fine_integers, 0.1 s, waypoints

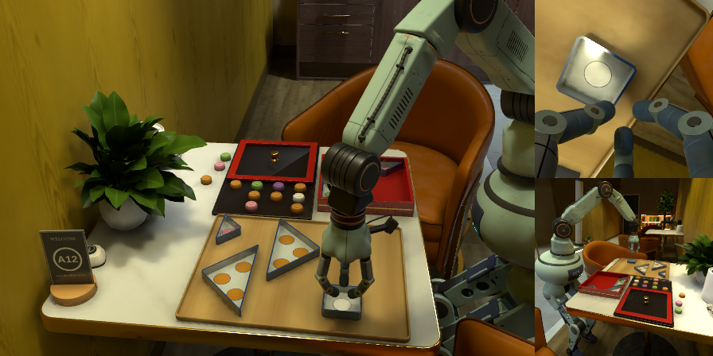R 295 448 839, 0 0 -100, -15 99 0, 19, tips 0 -18 147, 15 9 147, -15 9 147. Base. Camera 184 1243 1538, 26 -82 -50, -96 -29 -2
29523,44819,83881,2313,-31314,31,1891,0,-1759,14653,1518,880,14670,-1498,851,14652,0,0,0

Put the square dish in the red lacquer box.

29598,44895,81530,2457,-31365,46,2755,0,-2241,14653,1910,1076,14671,-1885,1142,14653,-62,-3,0
